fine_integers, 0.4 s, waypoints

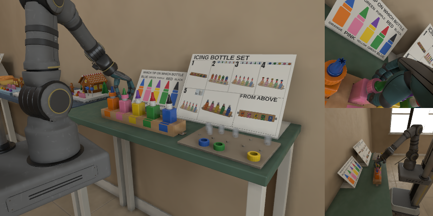R 412 192 111, 0 0 -100, 97 -25 0, 25, tips 10 19 104, 21 55 105, 5 58 105. Base. Camera -98 -661 329, 62 74 -28, 76 -65 -4
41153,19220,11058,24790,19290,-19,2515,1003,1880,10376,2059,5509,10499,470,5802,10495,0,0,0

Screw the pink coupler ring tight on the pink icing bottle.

41090,19121,11018,24915,19125,-14,2672,1047,1758,10400,2060,5647,10513,479,5923,10503,5,-29,0
